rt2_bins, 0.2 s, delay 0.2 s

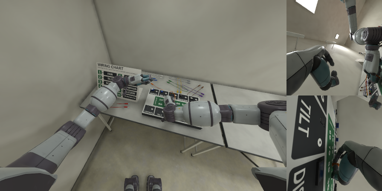R 624 -270 52, 40 -71 -58, 90 41 12, 0, tips 21 44 133, 28 71 136, 9 56 79. L 689 -58 235, 27 -90 -34, 34 42 -84, 9, tips 24 -37 133, 26 -80 135, 8 -54 93. Base. Head 0 51. Camera 134 0 739, 63 0 -78, 0 -100 0

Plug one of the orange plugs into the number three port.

0 128 128 128 128 128 128 237 129 128 128 128 130 128 128 128 132 128 128 128 128 128 128 234 128 128 128 128 128 128 128 128 128 128 128 128 128 128
